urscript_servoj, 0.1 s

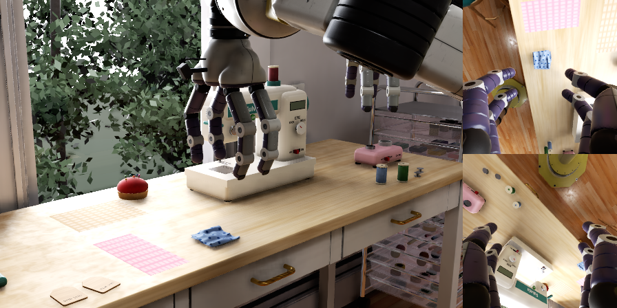R joints 125 15 -89 91 -58 98 141, 571 0 1016, 0 0 -100, -48 88 0, 202, tips 29 -117 235, 29 116 235, -29 116 235, -29 -116 235. L joints 127 47 -111 90 -67 96 17, 721 429 931, 0 0 -100, 92 -40 0, 120, tips 29 73 235, 29 -72 235, -29 -73 234, -29 73 235. Torso joints 384. Camera 139 1418 1209, 49 -84 -23, -86 -50 0
servoj([2.1739, 0.2574, -1.5610, 1.5959, -1.0136, 1.7033, 2.4527]) # right
rq_move(0) # right
set_thumb([0.029, -0.117, 0.235]) # right
set_index([0.029, 0.116, 0.235]) # right
set_middle([-0.029, 0.116, 0.235]) # right
set_ring([-0.029, -0.116, 0.235]) # right
servoj([2.2179, 0.8174, -1.9320, 1.5721, -1.1636, 1.6731, 0.2900]) # left
rq_move(104) # left
set_thumb([0.029, 0.073, 0.235]) # left
set_index([0.029, -0.072, 0.235]) # left
set_middle([-0.029, -0.073, 0.234]) # left
set_ring([-0.029, 0.073, 0.235]) # left
set_torso([0.384])

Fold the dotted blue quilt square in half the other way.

halt
